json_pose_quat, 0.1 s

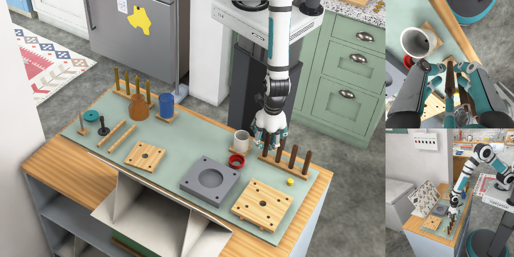R 357 370 99, 0 0 -100, -24 97 0, 36, tips 0 -26 146, 24 -8 147, 15 21 147, -15 21 147, -25 -8 147. Base. Camera 1360 1018 1333, -50 -50 -71, -72 69 2
{"arm": {"position": [0.357, 0.370, 0.099], "rotation": [0.001, -0.119, 0.993, -0.001], "gripper": 0.036, "thumb": [0.000, -0.026, 0.146], "index": [0.024, -0.008, 0.147], "middle": [0.015, 0.021, 0.147], "ring": [-0.015, 0.021, 0.147], "little": [-0.025, -0.008, 0.147]}, "base": [0.000, 0.000, 0.000]}

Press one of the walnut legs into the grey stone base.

{"arm": {"gripper": 0.028, "thumb": [0.000, -0.022, 0.146], "index": [0.018, -0.006, 0.147], "middle": [0.012, 0.017, 0.147], "ring": [-0.012, 0.017, 0.147], "little": [-0.020, -0.006, 0.147]}}
